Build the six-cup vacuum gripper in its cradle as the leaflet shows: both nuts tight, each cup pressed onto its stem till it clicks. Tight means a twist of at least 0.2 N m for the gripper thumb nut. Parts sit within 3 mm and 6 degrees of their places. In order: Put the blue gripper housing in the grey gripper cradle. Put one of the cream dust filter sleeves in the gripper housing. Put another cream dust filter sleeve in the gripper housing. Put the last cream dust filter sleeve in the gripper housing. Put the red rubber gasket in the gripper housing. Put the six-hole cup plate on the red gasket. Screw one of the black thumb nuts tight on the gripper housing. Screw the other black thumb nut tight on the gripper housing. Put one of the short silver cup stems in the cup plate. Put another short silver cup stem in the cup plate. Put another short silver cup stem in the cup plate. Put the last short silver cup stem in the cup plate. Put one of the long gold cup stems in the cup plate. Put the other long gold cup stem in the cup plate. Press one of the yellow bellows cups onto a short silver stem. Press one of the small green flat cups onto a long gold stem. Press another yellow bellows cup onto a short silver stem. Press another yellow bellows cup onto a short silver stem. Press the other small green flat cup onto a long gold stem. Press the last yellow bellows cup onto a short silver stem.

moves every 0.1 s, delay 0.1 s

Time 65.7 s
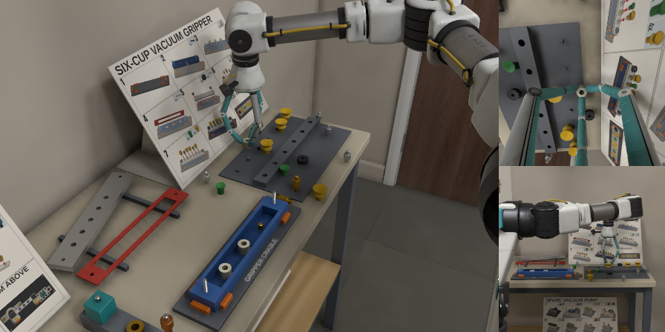C535 R494656503500600500455499589019t500483699i514507699m486507699e580571468

Rt500508497i489494496m511494496
hold
R501494495t500505498i491495497m508496497
R502487488m509496497
R503482474500499500500t500505499i490494496
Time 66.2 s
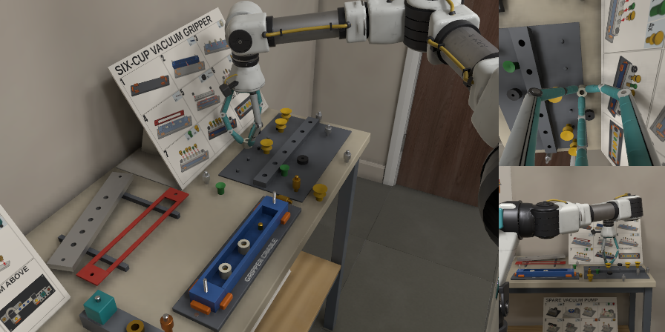C535 R494655502500600500455500589017t500485698i513507699m487507699e581571468

R504482457
R505486444
R505489436500499500500t500506498e516496500
R505491434500498500500e511496500
R506492433e509497500
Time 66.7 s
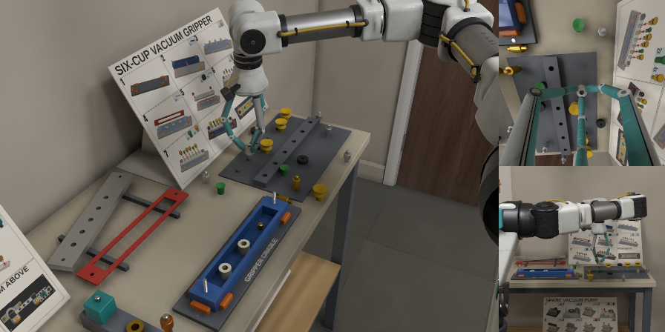C535 R496649482499600501454499589017t500485699i513507699m488507699e588569469

R506492433499498499500e505499500
R506491433e502498500
R506491433499498500500e496495499
R506492433499498500500
R505493434499498500500
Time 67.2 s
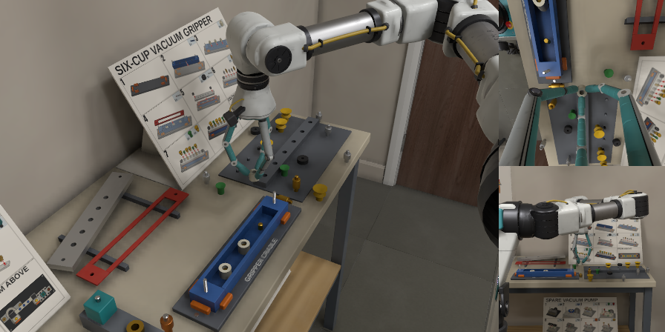C535 R498646452500600501451499587017t500485698i513507699m488507699e588567468

R505495435
R505500444499499500500
R504506458
R503509475499499500500m510496496
R501508488
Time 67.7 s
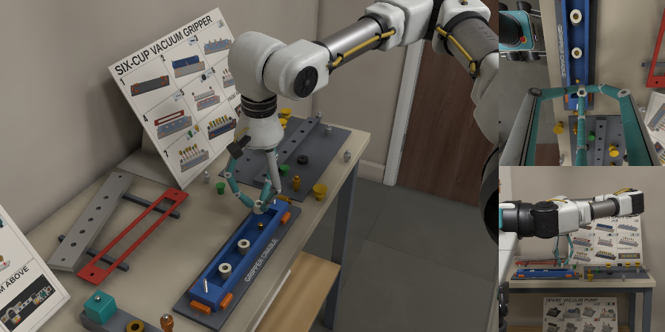C535 R500646428499600501450499586017t500485698i513507699m488507699e581567468

R501505496
hold
hold
R500499499
hold
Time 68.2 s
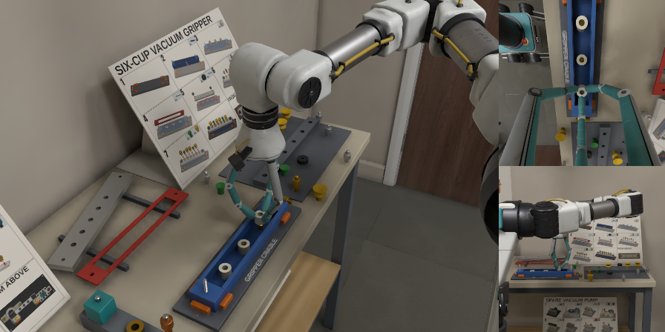C535 R500648426500600500449500586017t500485698i513507699m488507699e581568468

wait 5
R501500499
R501501500500500501500m510497497
R502502500
hold
R501501499
